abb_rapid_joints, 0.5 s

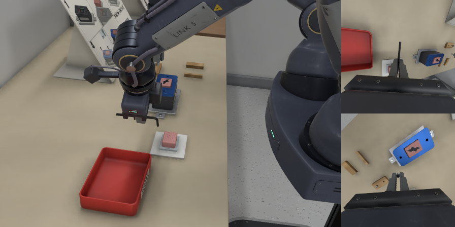R joints 15 41 35 94 -47 65 -112, 495 -163 103, 0 0 -100, 48 88 0, 9. L joints 1 36 1 97 6 46 -4, 490 130 88, 1 -42 -91, 0 -91 42, 4. Torso joints 537. Base. Camera 376 770 521, 6 -84 -54, -99 -12 6
T_ROB_R: MoveAbsJ [15.3,41.2,35.0,93.8,-46.6,65.5,-112.1], vmax, fine, tool0;
T_ROB_R: g_MoveTo 8.6;
T_ROB_L: MoveAbsJ [1.3,36.1,1.3,97.5,5.6,45.8,-4.3], vmax, fine, tool0;
T_ROB_L: g_MoveTo 3.8;
Set_torso [537.2];
Set_base [0.0,0.0,0.0];

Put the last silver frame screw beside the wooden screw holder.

T_ROB_R: MoveAbsJ [17.7,40.5,30.5,92.3,-45.1,62.9,-97.8], vmax, fine, tool0;
T_ROB_R: g_MoveTo 5.9;
T_ROB_L: MoveAbsJ [1.4,36.2,1.3,97.5,5.6,45.7,-4.3], vmax, fine, tool0;
T_ROB_L: g_MoveTo 0.0;
Set_torso [538.0];
Set_base [0.1,-0.1,0.0];
